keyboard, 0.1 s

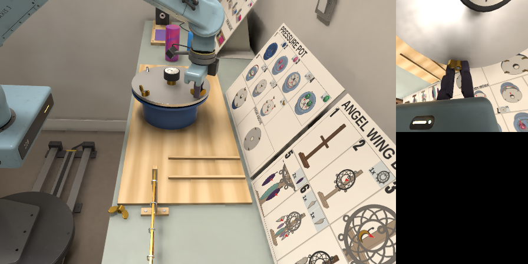R 38 413 731, 1 100 0, 29 -1 96, 13. Base. Camera 549, 5 60 79, 100 -8 0

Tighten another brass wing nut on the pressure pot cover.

> e4 x13
